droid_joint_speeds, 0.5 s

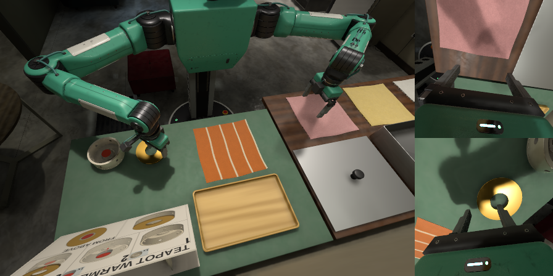R joints 87 62 -89 118 -92 89 -80, 502 -304 60, -1 -1 -100, -71 -70 1, 62. L joints 90 73 -80 123 95 -98 -39, 457 357 136, 0 0 -100, 100 0 0, 110. Torso joints 527. Base. Camera 877 -215 711, -51 15 -85, 22 97 4

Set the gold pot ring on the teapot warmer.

[-0.07, 0.01, -0.03, 0.00, -0.08, -0.08, -0.01, 0.43, 0.00, 0.00, 0.00, 0.00, 0.00, 0.00, 0.00, 0.00, 0.000, 0.000, 0.000, 0.000]
